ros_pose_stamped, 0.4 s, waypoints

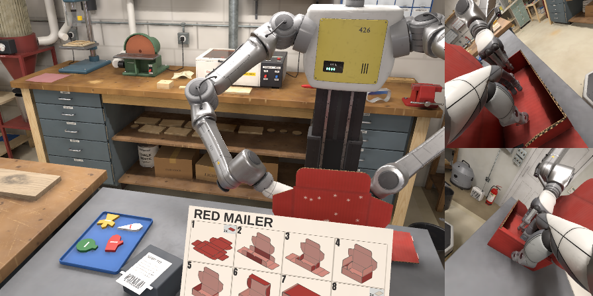R 542 -112 880, 1 20 -98, -1 98 20, 1, tips 16 35 134, 18 56 135, 7 49 67, -11 47 60. L 542 20 873, -1 -1 -100, -7 100 -1, 53, tips 13 -16 134, 25 -86 135, 6 -86 135, -11 -86 131. Base. Camera 1480 -56 1568, -86 -26 -43, -28 96 -1
right_pose: {position: {x: 0.5419, y: -0.1121, z: 0.8795}, orientation: {x: -0.002, y: 0.995, z: 0.099, w: 0.004}}
right_gripper: {position: 0.0012}
right_thumb: {thumb_x: 0.0161, thumb_y: 0.0355, thumb_z: 0.1338}
right_index: {index_x: 0.0181, index_y: 0.0564, index_z: 0.1348}
right_middle: {middle_x: 0.0071, middle_y: 0.0493, middle_z: 0.0671}
right_ring: {ring_x: -0.0108, ring_y: 0.0470, ring_z: 0.0602}
left_pose: {position: {x: 0.5425, y: 0.0200, z: 0.8726}, orientation: {x: 0.034, y: -0.999, z: 0.007, w: 0.006}}
left_gripper: {position: 0.0530}
left_thumb: {thumb_x: 0.0130, thumb_y: -0.0165, thumb_z: 0.1339}
left_index: {index_x: 0.0250, index_y: -0.0857, index_z: 0.1353}
left_middle: {middle_x: 0.0062, middle_y: -0.0857, middle_z: 0.1352}
left_ring: {ring_x: -0.0112, ring_y: -0.0864, ring_z: 0.1311}
base: {forward: 0.0000, left: 0.0000, turn_left: 0.000}

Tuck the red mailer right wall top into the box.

right_pose: {position: {x: 0.5413, y: -0.1124, z: 0.8822}, orientation: {x: -0.002, y: 0.995, z: 0.100, w: 0.002}}
right_gripper: {position: 0.0004}
right_thumb: {thumb_x: 0.0168, thumb_y: 0.0452, thumb_z: 0.1316}
right_index: {index_x: 0.0191, index_y: 0.0494, index_z: 0.1320}
right_middle: {middle_x: 0.0071, middle_y: 0.0490, middle_z: 0.0681}
right_ring: {ring_x: -0.0108, ring_y: 0.0471, ring_z: 0.0602}
left_pose: {position: {x: 0.5432, y: 0.0213, z: 0.8477}, orientation: {x: 0.035, y: -0.999, z: 0.008, w: 0.002}}
left_gripper: {position: 0.0533}
left_thumb: {thumb_x: 0.0133, thumb_y: -0.0163, thumb_z: 0.1337}
left_index: {index_x: 0.0249, index_y: -0.0857, index_z: 0.1350}
left_middle: {middle_x: 0.0062, middle_y: -0.0855, middle_z: 0.1352}
left_ring: {ring_x: -0.0113, ring_y: -0.0867, ring_z: 0.1311}
